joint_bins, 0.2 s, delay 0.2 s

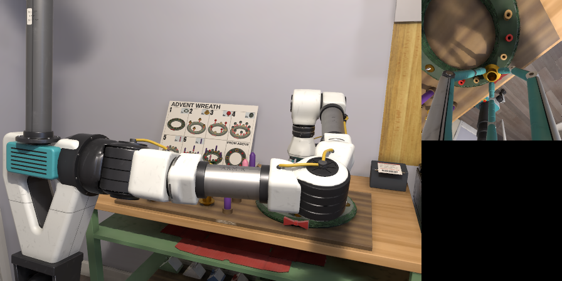R joints 79 84 -53 94 -91 107 -9, 464 -502 922, 0 0 -100, -95 -31 0, 34, tips 0 -23 199, 20 12 199, -20 12 199. Torso joints 229. Base. Camera -540 -656 1371, 89 38 -25, 39 -92 -1

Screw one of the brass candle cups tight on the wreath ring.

127 129 129 128 129 127 42 50 128 128 128 128 128 128 128 128 128 128 128 128 128
